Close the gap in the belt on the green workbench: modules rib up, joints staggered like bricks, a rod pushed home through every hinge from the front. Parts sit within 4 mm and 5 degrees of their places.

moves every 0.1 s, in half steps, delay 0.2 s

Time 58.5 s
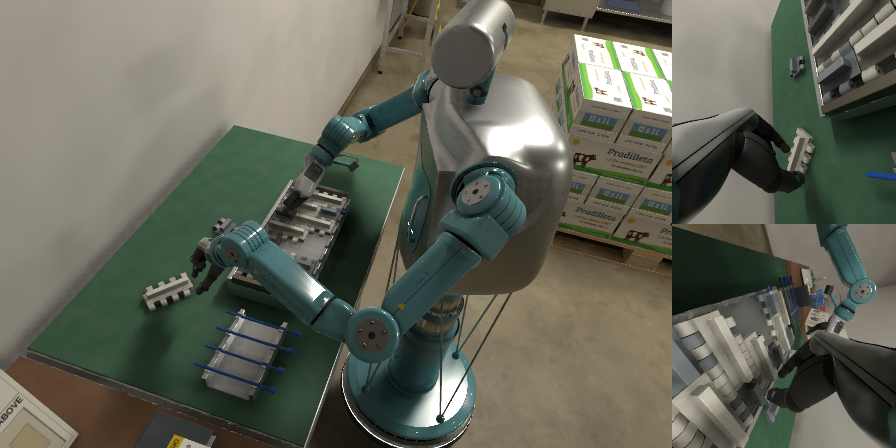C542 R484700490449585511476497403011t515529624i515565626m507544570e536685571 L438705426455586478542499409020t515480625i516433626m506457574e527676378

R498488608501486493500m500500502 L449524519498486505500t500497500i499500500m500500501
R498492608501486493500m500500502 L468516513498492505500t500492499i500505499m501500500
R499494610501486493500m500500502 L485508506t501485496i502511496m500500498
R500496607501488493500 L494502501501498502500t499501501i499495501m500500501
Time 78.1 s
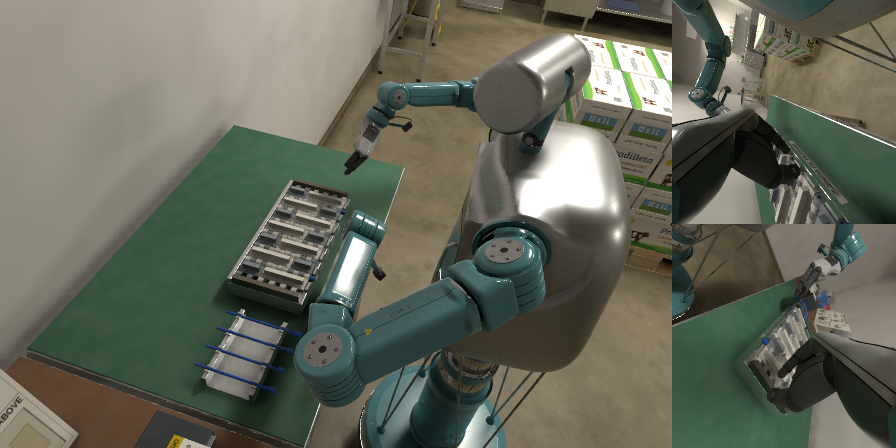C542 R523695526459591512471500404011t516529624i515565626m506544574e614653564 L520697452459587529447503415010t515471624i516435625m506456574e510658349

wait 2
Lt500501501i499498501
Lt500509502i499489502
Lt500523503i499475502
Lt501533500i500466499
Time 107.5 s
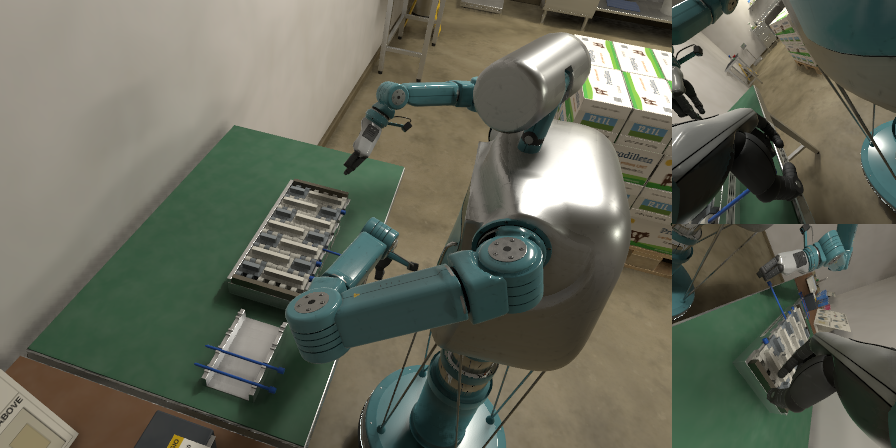C542 R523695526460591512471500404011t516529624i515565626m506544574e614653564 L544718454500600500471500404016t517475606i517432607m507456574e505659367

L482502517t500501500i500501500
L475500516t500499499i500502499m500500498
L468498516502500503500t500499500i499500500m499500500
L460496518503500510500t499499499i500502499e492484507
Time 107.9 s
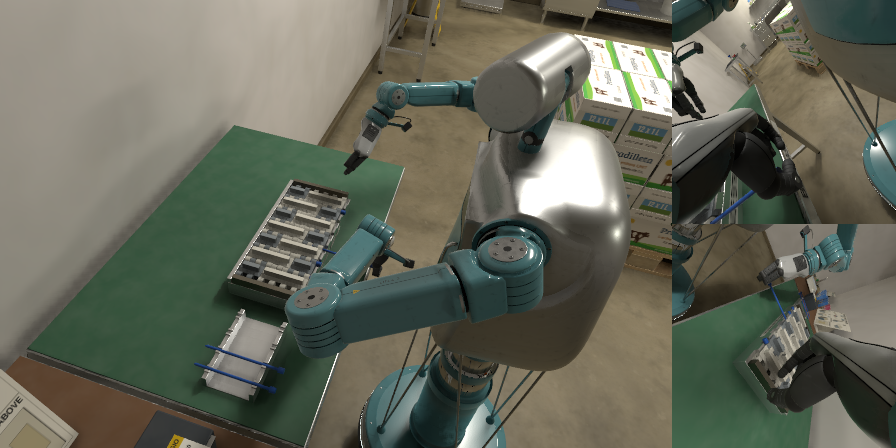C542 R523695526460591512471500404011t516529624i515565626m506544574e614653564 L542719457500600500471500404009t518471606i518436607m507456574e505658369

L453496519504500516500t500497499i501504499m500500498e492484507
L449496519507500521500t500500501i500499500m500500501e496490505
L445496517507500526500t500500501i500498501m500500501
L443498518508500527500
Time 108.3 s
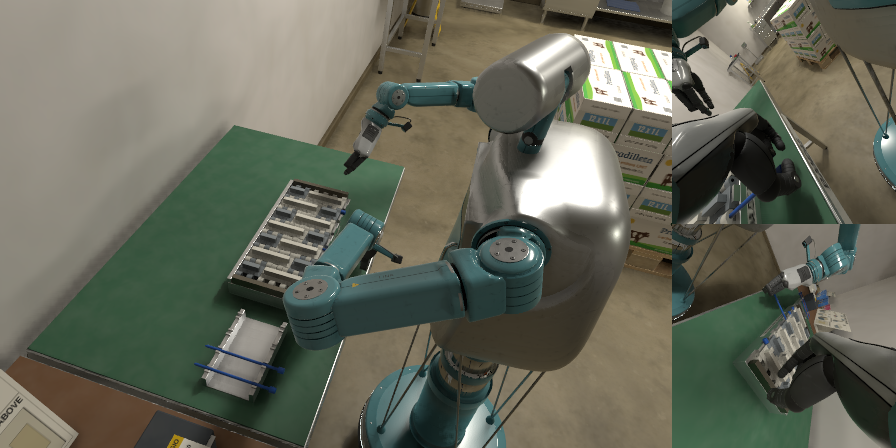C542 R523695526460591512471500404011t516529624i515565626m506544574e614653565 L534718461493600502471500404007t518470606i518438607m506456574e504655371

L443498518508500527500
L450498516508500523500
L455498514506500519500
L465500510503500514500
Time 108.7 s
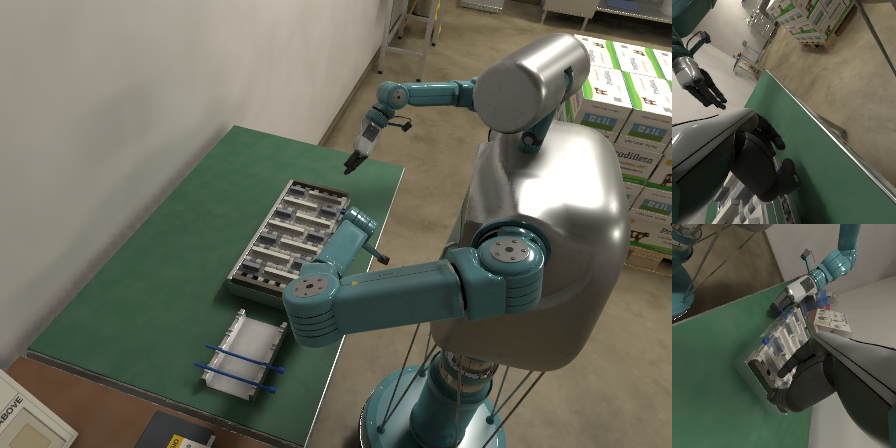C542 R523695526460591512471500404011t516529624i515565626m506544574e614653565 L520717465473596508471500404008t518470606i518436608m506456574e503655371

L473500508502500508500
L481500506
L490500503501500502500
L497500502
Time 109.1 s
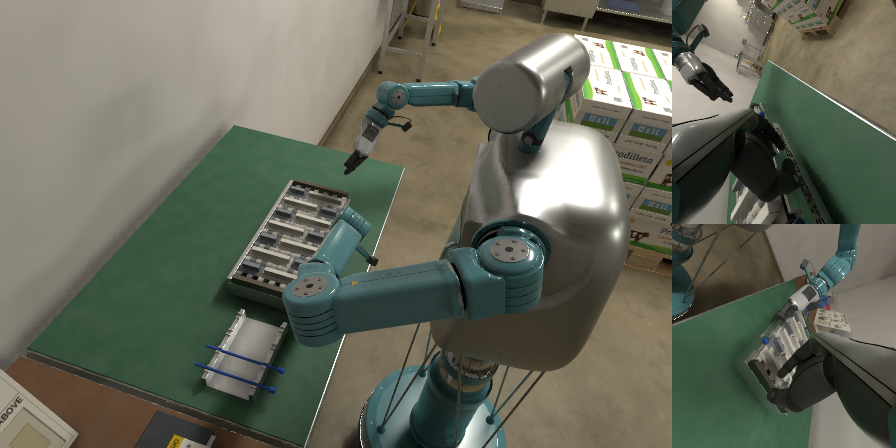C542 R523695526460591512471500404011t516529624i515565626m506544574e614653564 L513717467465593511471500404008t518470606i518436608m506456574e503655372

hold
hold
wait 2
L503496498
L507490496
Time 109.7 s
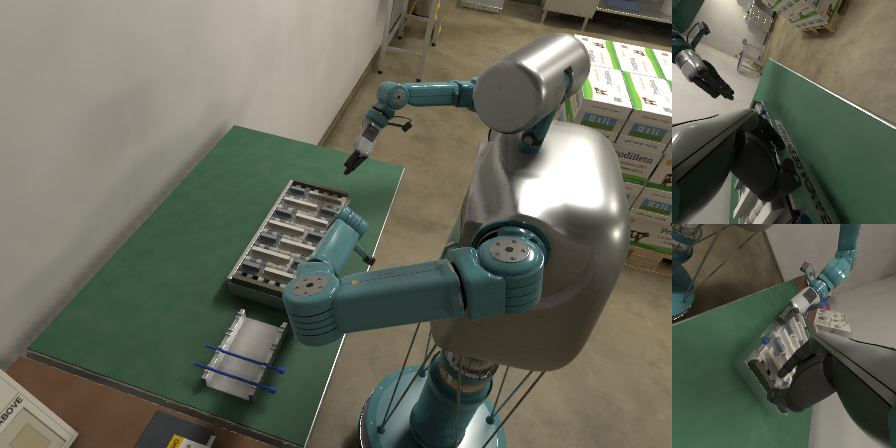C542 R523695526460591512471500404011t516529624i515565626m506544574e614653564 L512717468464593511471500404008t518470606i518436608m506456574e503655372

L509478495
L507466492499500498500
L498452480498500497500
L489444467499500494500e493446467
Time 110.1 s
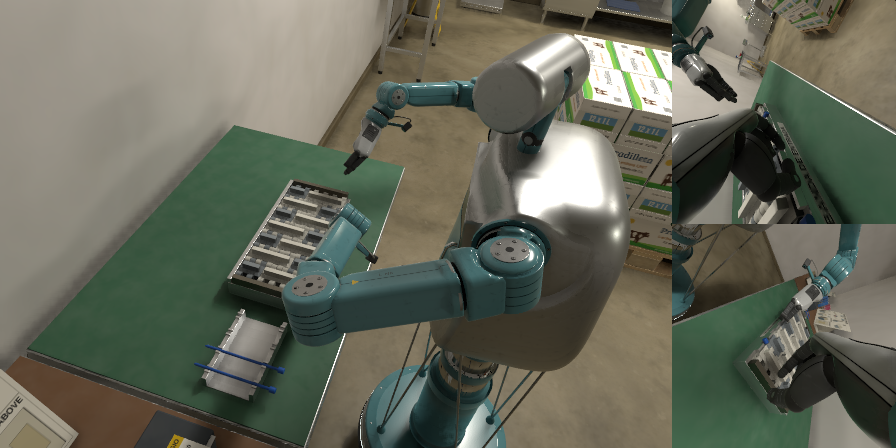C542 R523695526460591512471500404011t516529624i515565626m506544574e614653565 L513713467465593511471500404008t518470606i518436608m506456574e503652371

L476448452497500490500
L461458437496500489500
L449476421496500484500
L443490410495500482500
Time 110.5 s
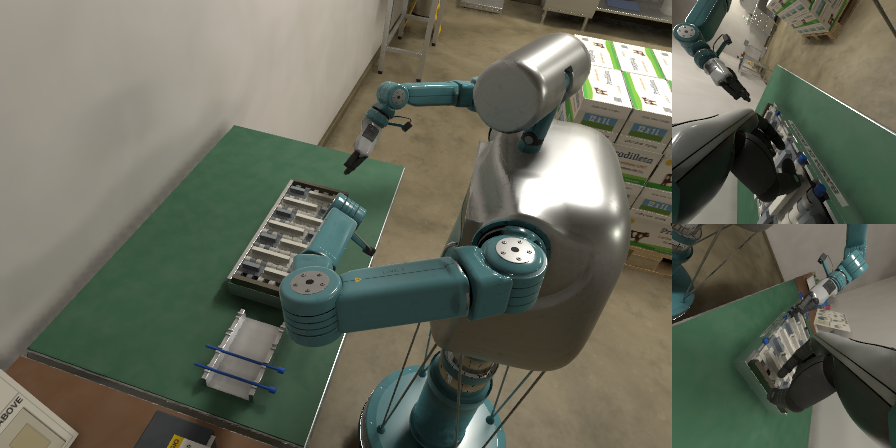C542 R523695526459591512471500404011t516529624i515565626m506544574e614653564 L508702457470595509471500404008t518470606i518436608m506456574e502641360

L440496408495500482500
L440500408495500482500
L441502407495500482500
L441506407493500483500
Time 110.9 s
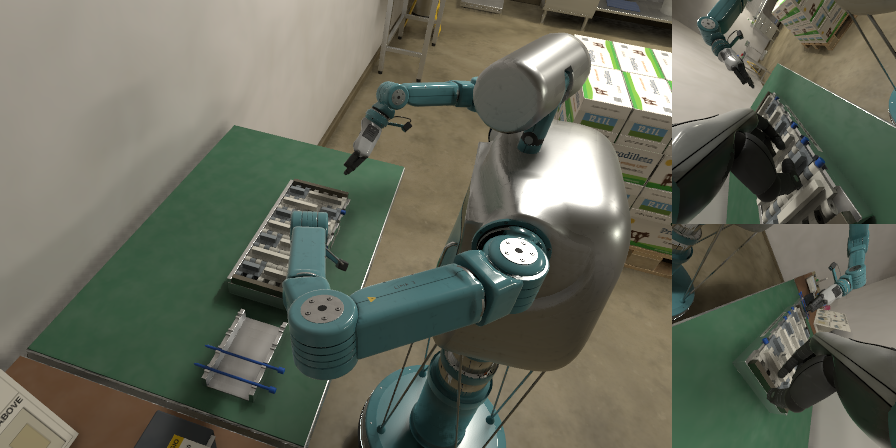C542 R523695526459591512471500404011t516529624i515565626m506544574e614653564 L496701438482598506471501404008t518470606i518436608m506456574e508637344

L441510407493500483500
L441512407493500483500
L441518407495500482500e510506485
L442522408495500482500
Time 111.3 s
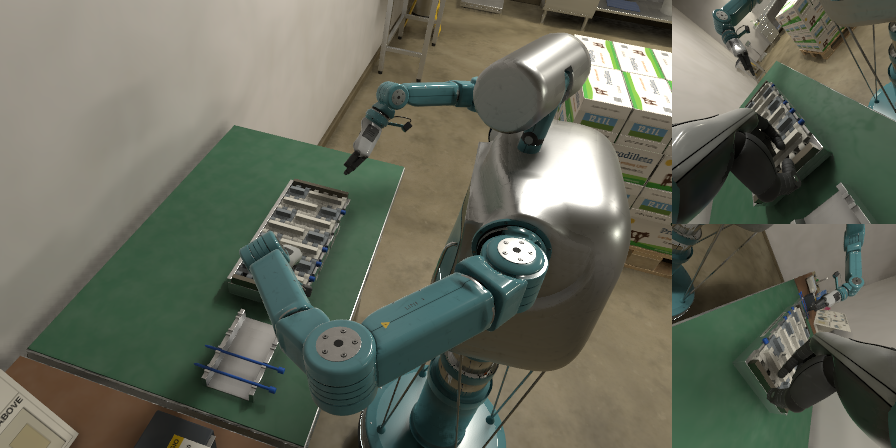C542 R523695526459591512471500404011t516529624i515565626m506544574e614653564 L486702420493600503471501404008t518470606i518436608m506456574e512639336

L442526411493502483500
L446530415493502483500
L453532428495500487500
L463534441494500490500
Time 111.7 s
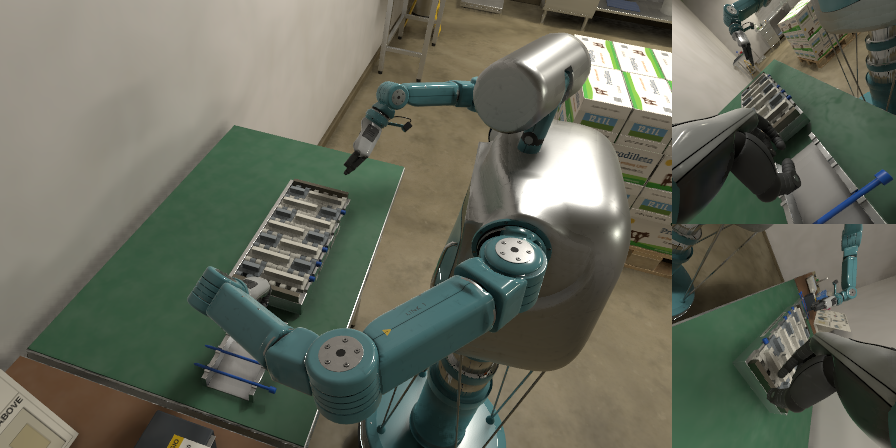C542 R523695526459591512471500404011t516529624i515565626m506544574e614653564 L474707400506600499471501404008t518470606i518436608m506456574e513641335

L476530461
L486524478496500497500
L494512490
hold
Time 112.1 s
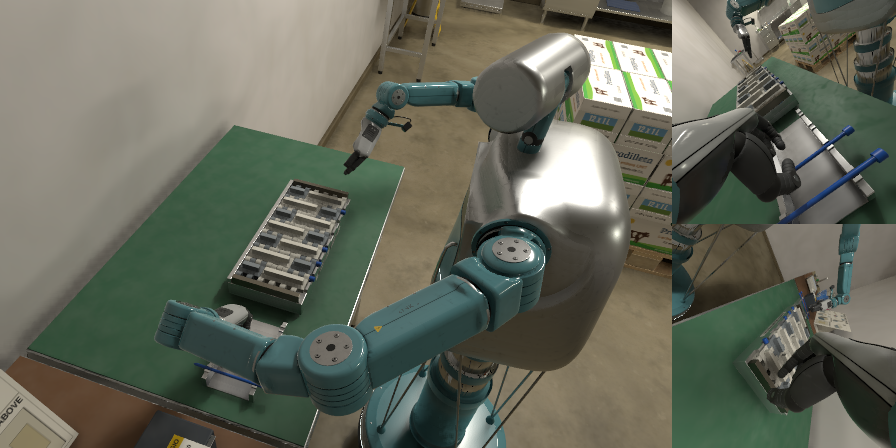C542 R523695526460591512471500404011t516529624i515565626m506544574e614653564 L467713389513599497471501404008t518470606i518436608m506456574e511645339

hold
hold
hold
L498508501
L498514501
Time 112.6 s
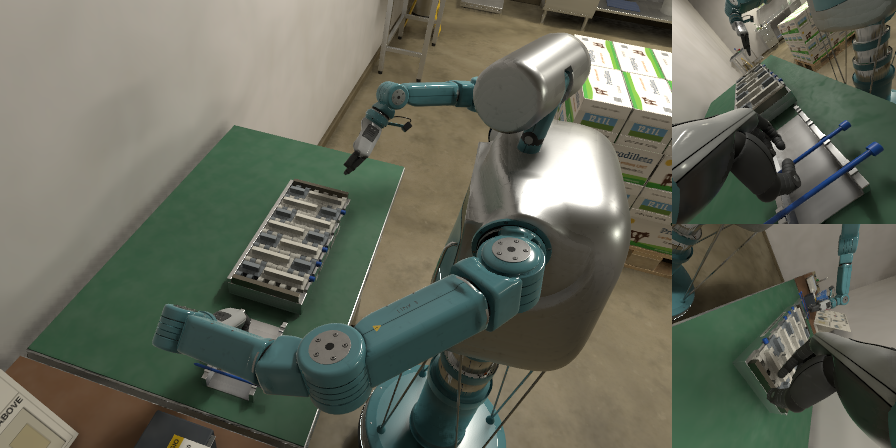C542 R523695526460591512471500404011t516529624i515565626m506544574e614653564 L467714389513599496471500404008t518470606i518436608m506456574e511646340

L501522502e495504507
L501526502
L498522501
L500514500
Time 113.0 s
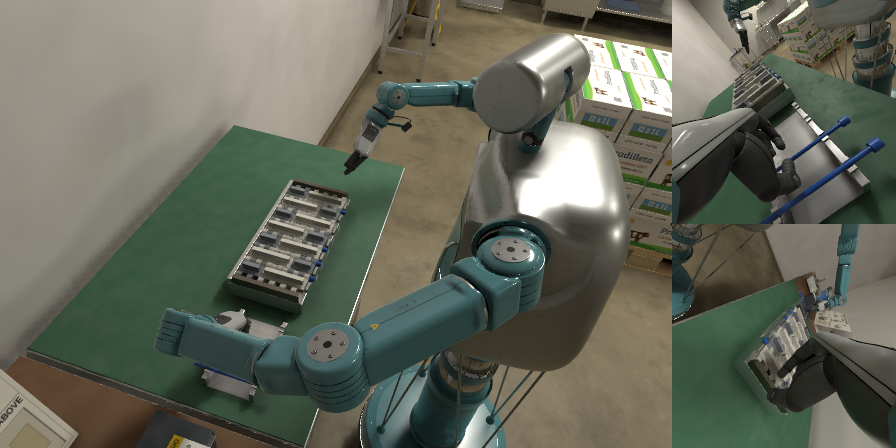C542 R523695526460591512471500404011t516529624i515565626m506544574e614653565 L467718389513599496471500404008t518470606i518436608m506456574e510647342

L501506502
hold
hold
hold
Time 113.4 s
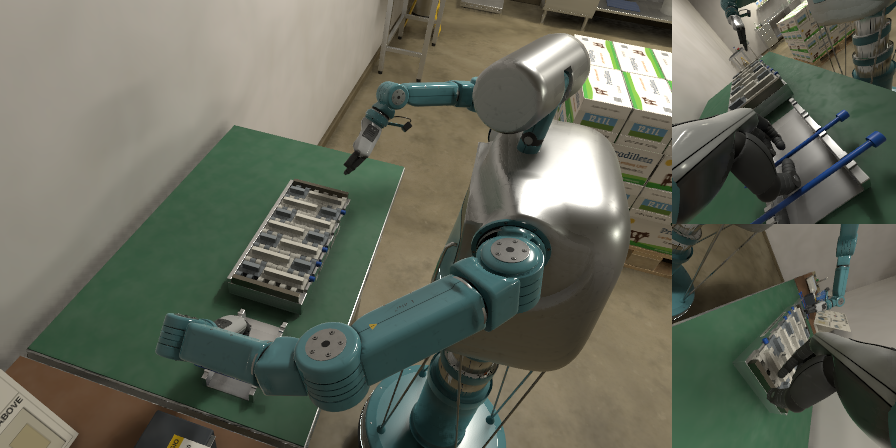C542 R523695526460591512471500404011t516529624i515565626m506544574e614653565 L467720389513599496471500404008t518470606i518436608m506456574e510648342

Lt500495500i500505500
hold
Li500505500
Li501505500
Lt500499500i501505500
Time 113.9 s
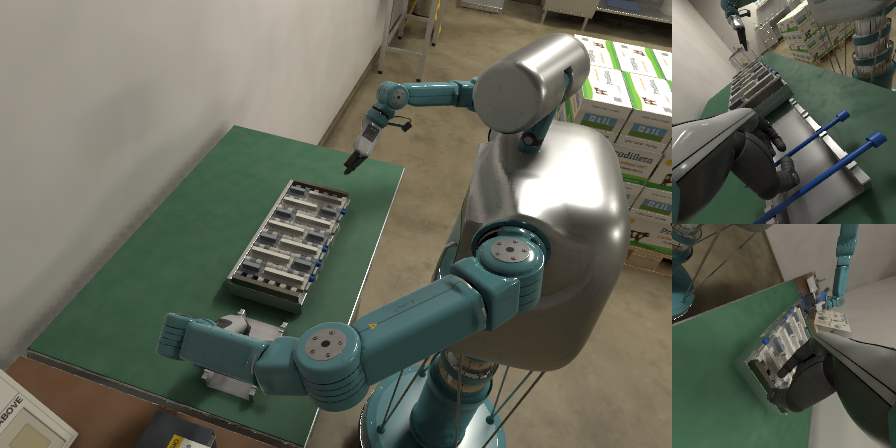C542 R523695526460591512471500404011t516529624i515565626m506544574e614653565 L467720389513599496471500404002t518466606i518440608m506456574e510648342

Lt500504500i501505500
Li500505500
Lt500501499i500501499
Lt500496498i500502498m500500499
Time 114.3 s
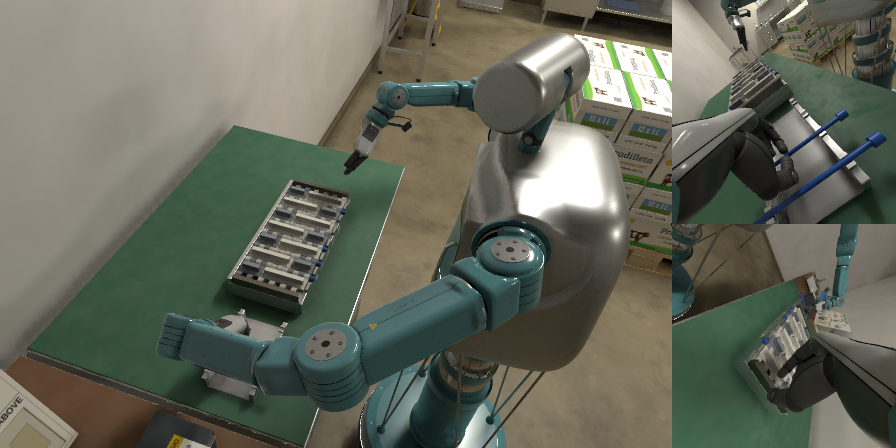C542 R523695526460591512471500404011t516529624i515565626m506544574e614653565 L467720389513599496471500404001t518467606i519446608m506456574e510648342

Lt500498500i500502500m501500500
Lt500496501m501500500
Lt500499501i500499501
L499500498t500498499i500501499m499500500
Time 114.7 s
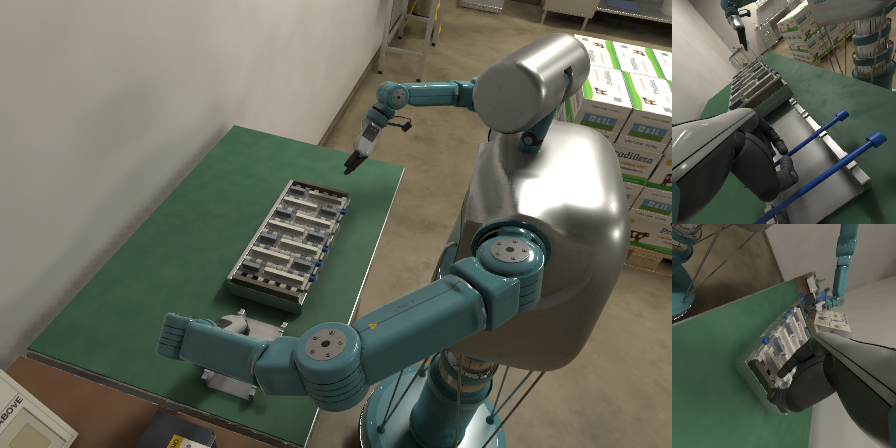C542 R523695526460591512471500404011t516529624i515565626m506544574e614653565 L467720389513599496471500404000t518465606i519447607m506456574e510648342

L499496498t500497498i500502498m499500497
L503490505
L509480511500498500500i501504498m500500497
L520474523t501497499m500500497
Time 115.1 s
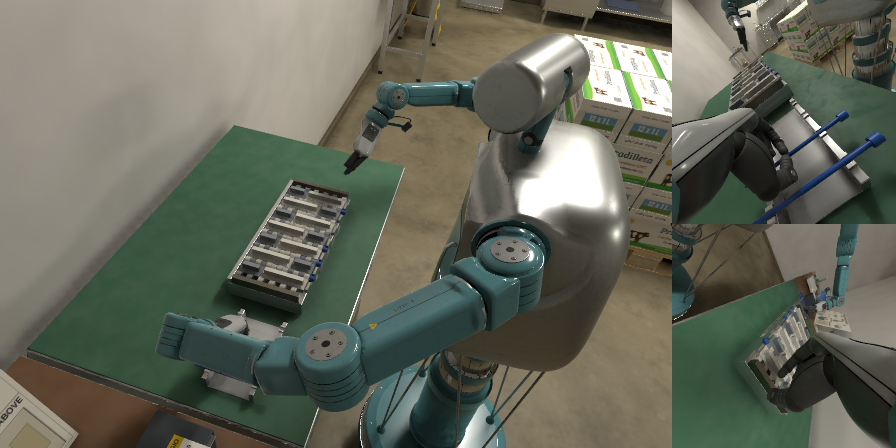C542 R523695526460591512471500404011t516529624i515565626m506544574e614653565 L467720389513599496471500404000t518464606i519447607m506456573e510648342

L534468536t501496499i501505498m500500497
L548468554t502493497m500500497
L563464577501500497500t503489494i500502499m500500497e503478489
L578462596t505483489i500502499m500500497e500478496
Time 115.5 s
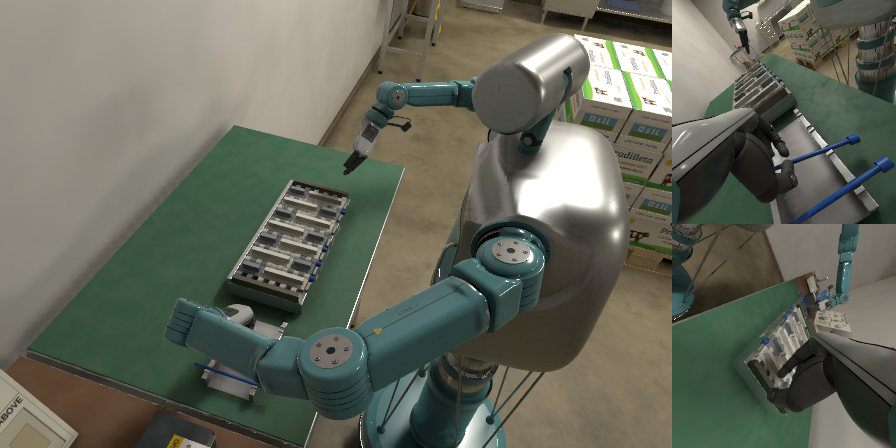C542 R522695525460591512471500404011t516529624i515565626m506544574e614653564 L470715392512599495472499404002t514471611i520451606m506456569e511645339

L479506470499498503500t502489495i501503499m500500497e503506496 B500500501
Li501504498m500500497
Lt501492497
L500498504m500499498
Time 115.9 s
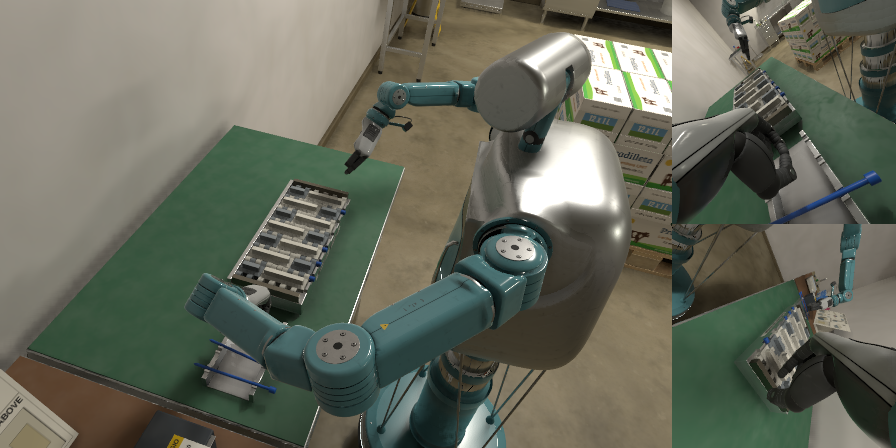C542 R523696526459591512471500404011t516529624i515565626m506544574e614653565 L474712396512599495473498404000t517461606i520451607m506456565e512643337

hold
L500500500
L498496497t501498498i499500499m500500503
L497490499500502500500t500505500i498492501m500502507
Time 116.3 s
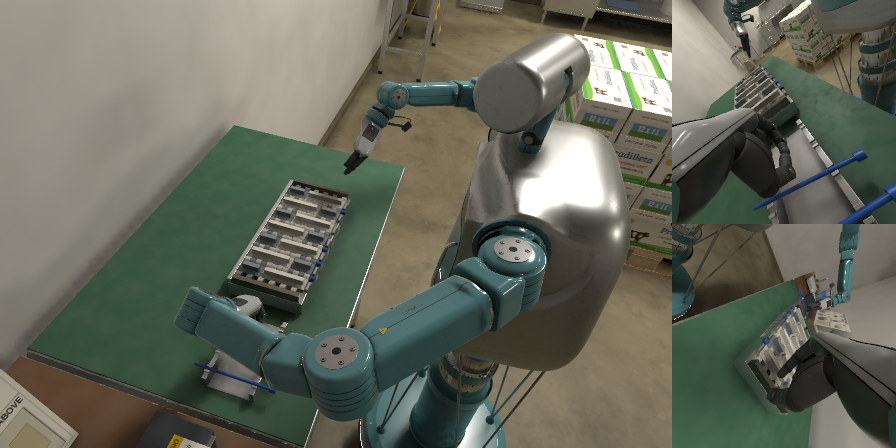C542 R523695526459591512471500404011t516529624i515565626m506544574e614653564 L473712395512599496473499404000t517460606i521450607m506455563e512644337

L494488497500506500500t501509500i498487501m500501507
L487494489499510498500t500509500i498488501m500500506
L482504485499514498500m500499506
L480512484500516500500m500500504
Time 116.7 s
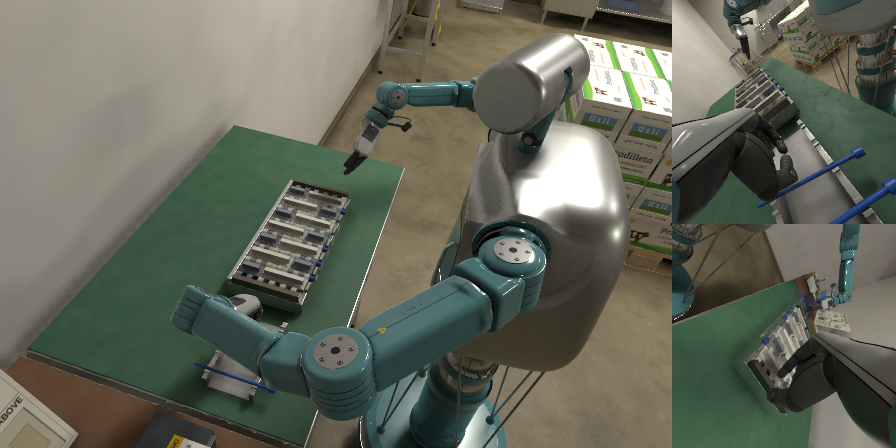C542 R522695526459591512471500404011t516529624i515565626m506544574e614653564 L472711394512599495470499405001t518466606i519441608m506457570e512644337

L483516486500512500500m500500502
L488516491500508500500m500500501
hold
L497504499498502501500
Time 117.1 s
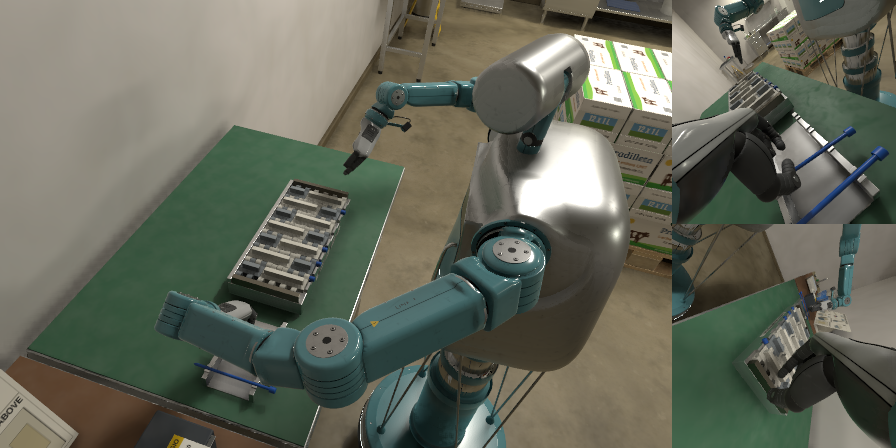C542 R522695526460591512471500404011t516529624i515565626m506544574e614653564 L468713391513599494461500408008t517470606i518437608m506456574e509645342

L500500500
hold
hold
L501508497
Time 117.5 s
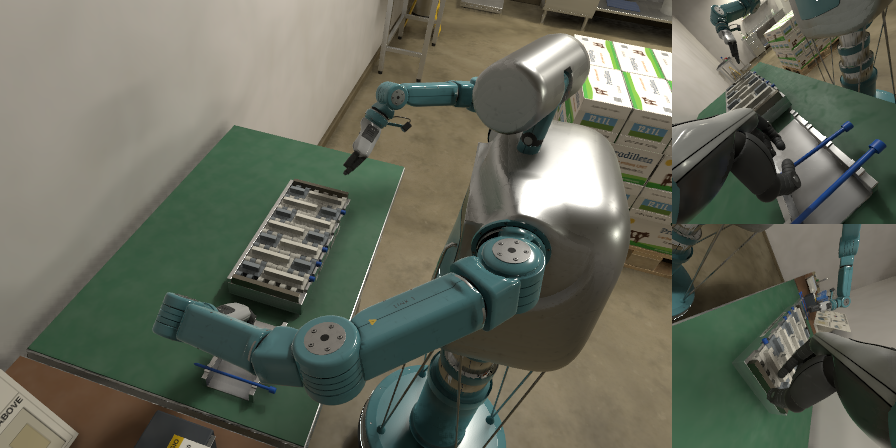C542 R522695526459591512471500404011t516529624i515565626m506544574e614653564 L468714391512599494460499408008t517470606i518436608m506456574e509646343

L501516497502500499500
L501524497
L499528498
L500524500
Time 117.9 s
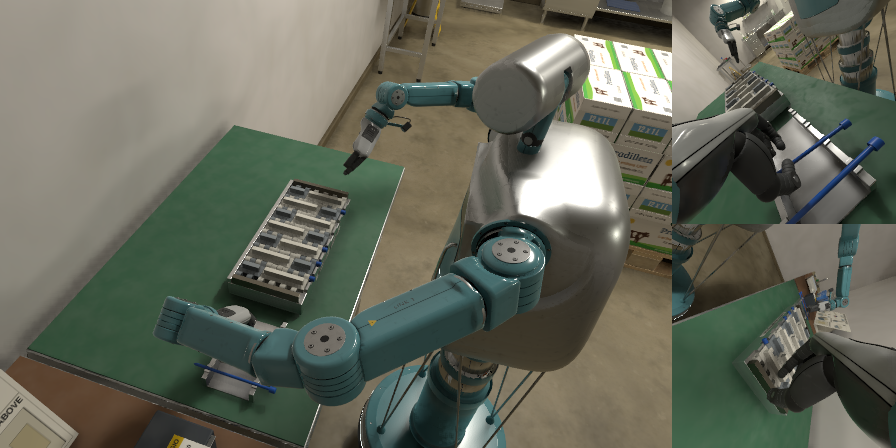C542 R522695526459591512471500404011t516529624i515565626m506544574e614653564 L468716391512599494460500408008t517470606i518436608m506456574e509647344

L500516500
hold
L500502500
hold
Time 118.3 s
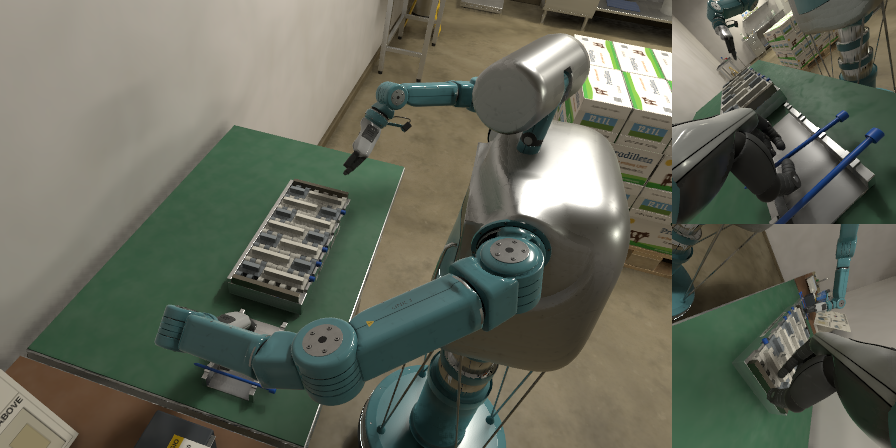C542 R522695526459591512471500404011t516529624i515565626m506544574e614653564 L468720390513599494460500408008t517470606i518436608m506456574e509650345

hold
Lt500495500i500505500
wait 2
Li500505500
Lt500499500i500505500
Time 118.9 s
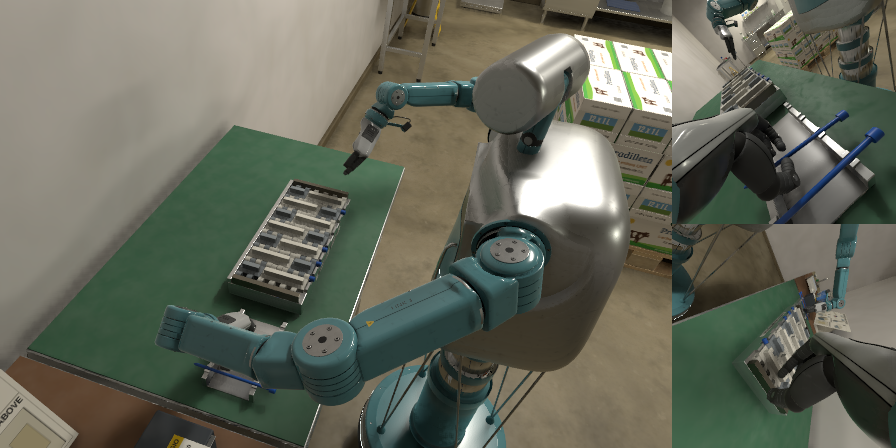C542 R522695526459591512471500404011t516529624i515565626m506544574e614653564 L468720390512599494460500408004t517467606i518440608m506456574e509650345

Lt500499500i500505500
Lt500498500i501505500
Lt500499500i500504500
Lt500500499i500502499m500500499
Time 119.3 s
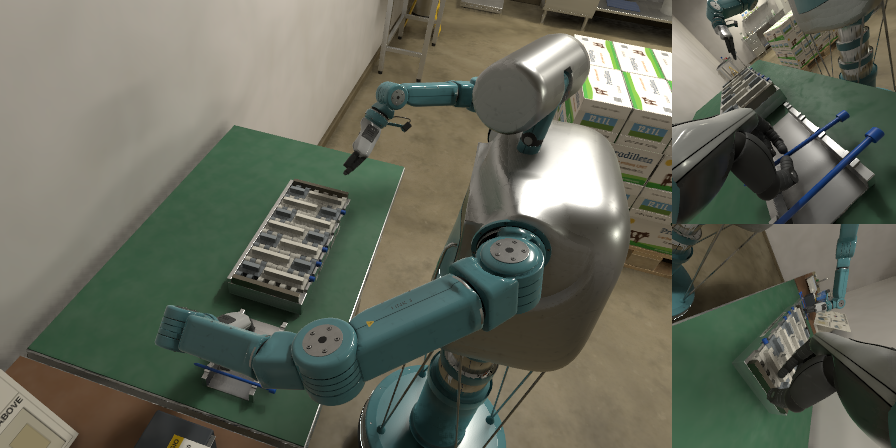C542 R522695526459591512471500404011t516529624i515565626m506544574e614653564 L468720390512599494460500408000t517465606i519445608m506456574e509650345

Lt501497498i501503497m500500497
Lt501495497i501505496
Li501504497m500500497
Lt501494498i501505498m500500497
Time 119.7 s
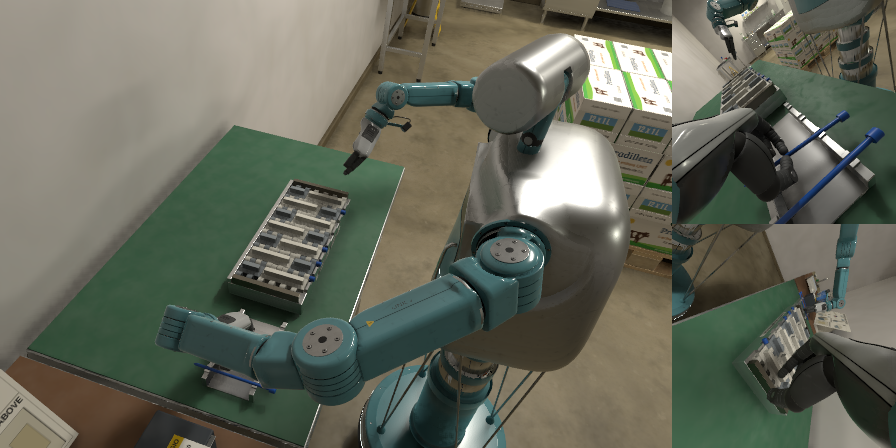C542 R522695526459591512471500404011t516529624i515565626m506544574e614653564 L468720390512599494460500408000t518464606i519447607m506456573e509650345

L500496500m500500497
L504488503m500500497
L509480509t500497498i500503498m500500497
L520472523501498497500t500497498m500500497
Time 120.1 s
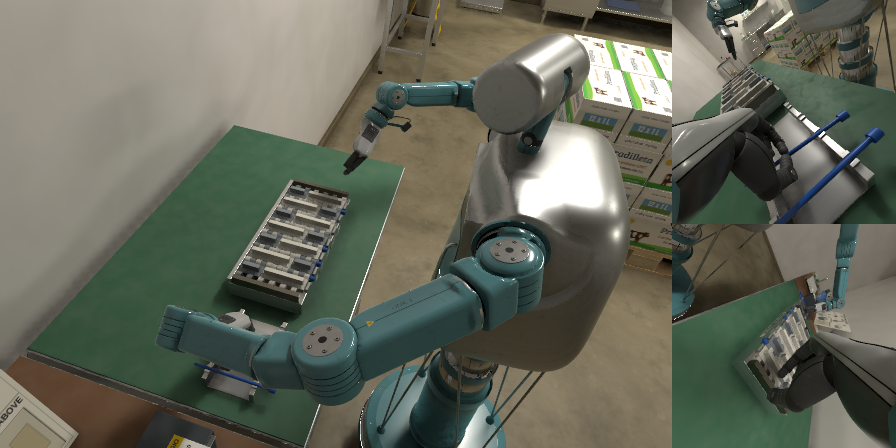C542 R522695526459591512471500404011t516529624i515565626m506544574e614653564 L468720390512599494460500408000t518463606i520448608m506456570e509650345

L534466541e507476480
L549460560502498499500t501492496i500502499
L560458576500498500500t502489494i500503499m500499499
L487510484500500500500i501504499m500499499
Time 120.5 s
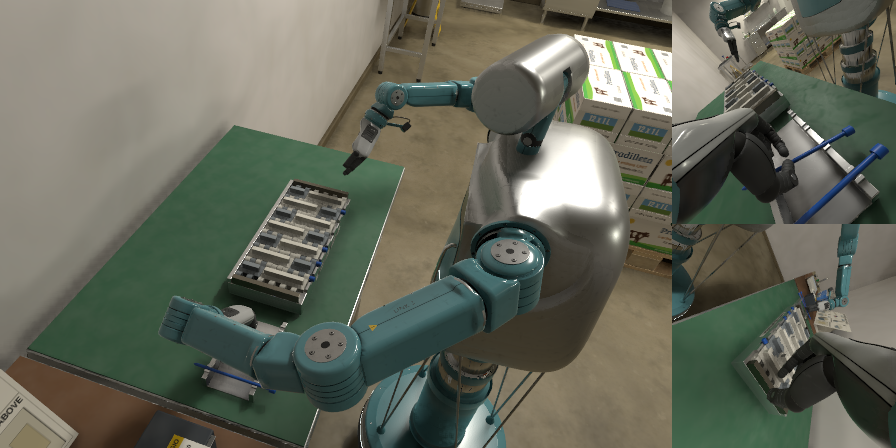C542 R522695525460591512471500404011t516529624i515565626m506544574e614653564 L471715393513599494461500408000t516468609i520451606m507456566e510646341

Lt501494497m500499498
Li501505498
Lt501493497m500500498
hold
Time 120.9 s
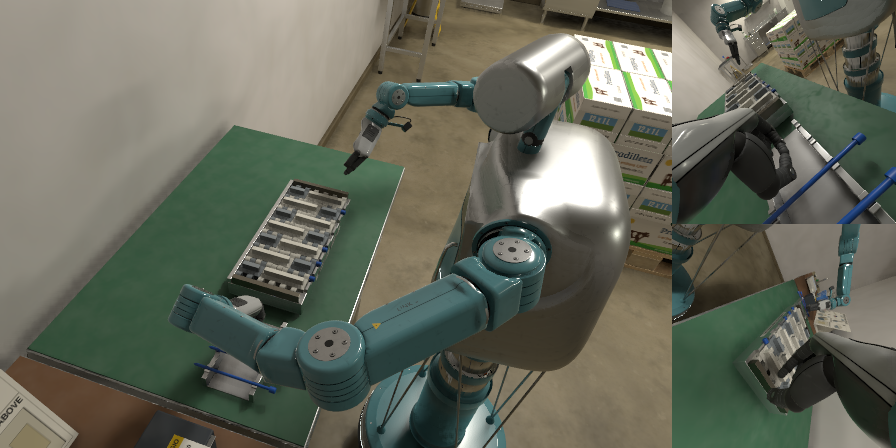C542 R522695526460591512471500404011t516529624i515565626m506544574e614653564 L472714395513599495461500408000t517461606i520451607m507455565e510646341

L499500498t501494497
L498500492500498500500t501498499i500499499m500501503
L498498488502494503500t501505501i499491500m500502507
L498498480501488506500t500509501i498486501m500501507
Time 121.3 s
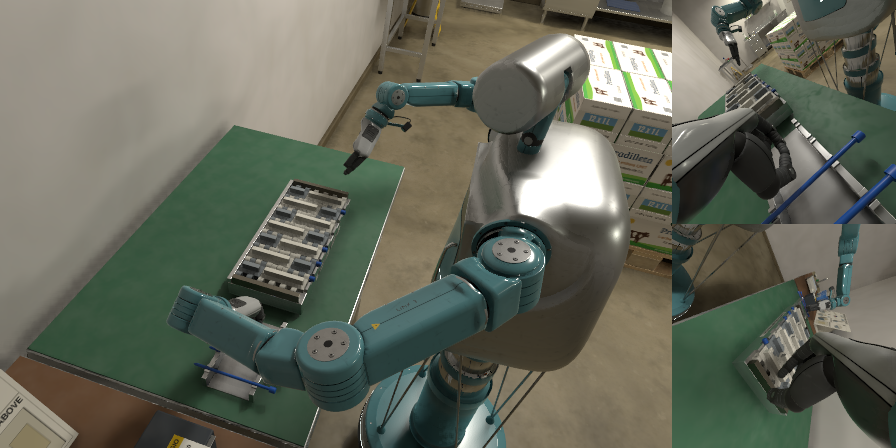C542 R522695526459591512471500404011t516529624i515565626m506544574e614653564 L473714396513599495461500408000t517461606i520451607m507455563e510646341

L497498474502486508500m500500506
L497498470502484508500m500499506
L498498471502486508500t500502500
L498496480501490506500
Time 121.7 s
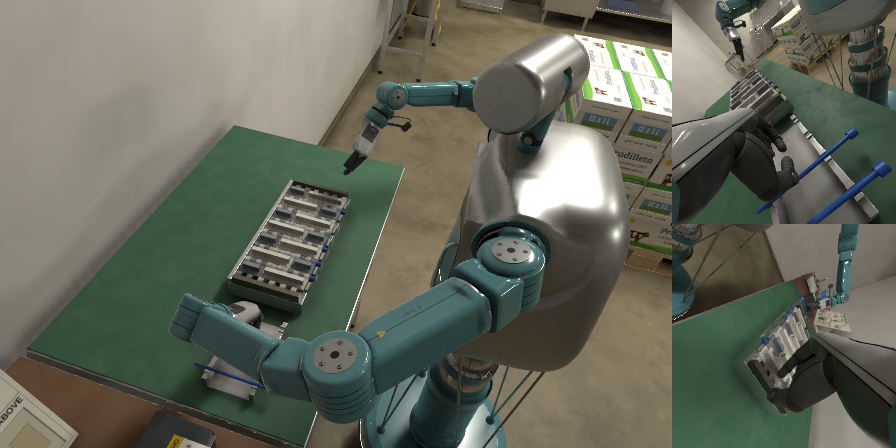C542 R522695526459591512471500404011t516529624i515565626m506544574e614653564 L472714392510599497468500405005t518468607i519439608m507457570e513646336

L499498489502492503500
L497498495
L499500498
hold
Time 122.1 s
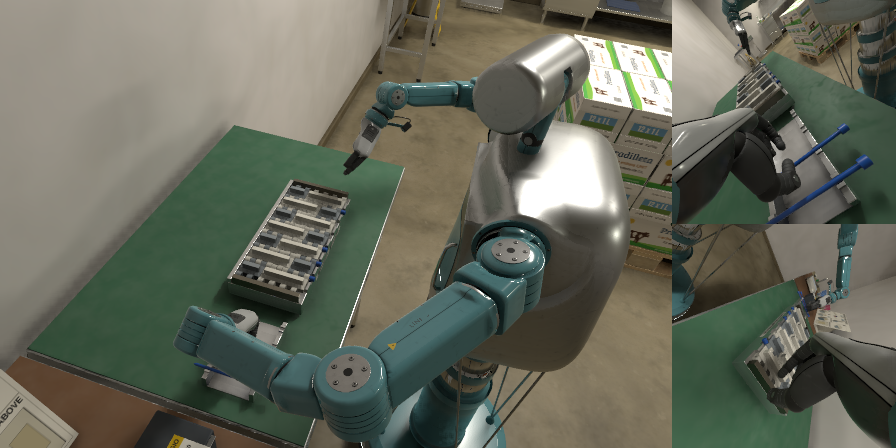C542 R522695526459591512471500404011t516529624i515565626m506544574e614653564 L471713387505600498476500403008t518470607i518437608m507456575e517645330

hold
hold
L502508499499502498500e494496506
L503516501498502497500
L503526501497502495500
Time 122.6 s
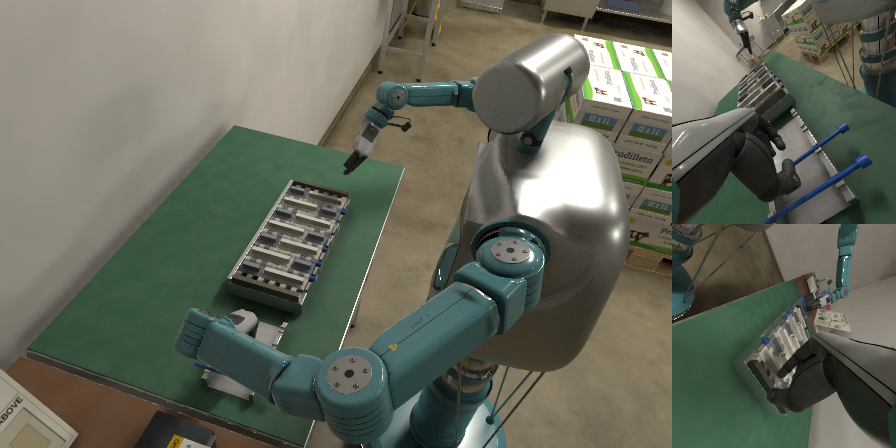C542 R522695526459591512471500404011t516529624i515565626m506544574e614653564 L471713387506600499476500403008t518470607i518437608m507456575e517645330

L503532498499502494500
L502526499
L500516500
hold
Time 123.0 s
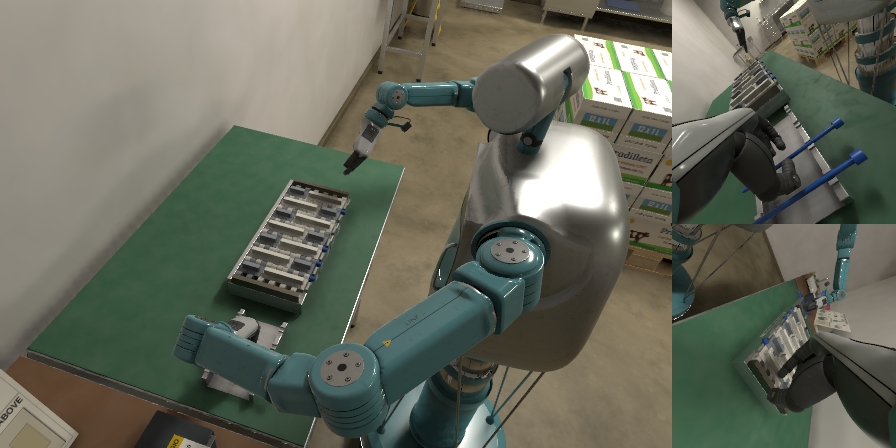C542 R522695526459591512471500404011t516529624i515565626m506544574e614653564 L472719387509600498474500403008t518470607i518437608m507456575e515647333

hold
L500500500
hold
Lt500497500i500503500
Lt500495500i500505500
Li500505500
Li500505500
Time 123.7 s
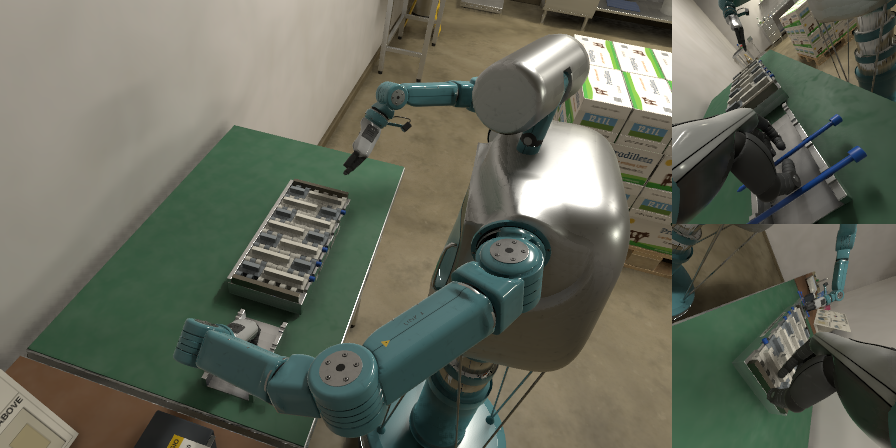C542 R522695526459591512471500404011t516529624i515565626m506544574e614653564 L472720387509600498475500403008t518469607i518437608m507456575e515647333

Li501505500
Lt500499500i501505500
Lt500498500i501505500
Lt500497500i500504500
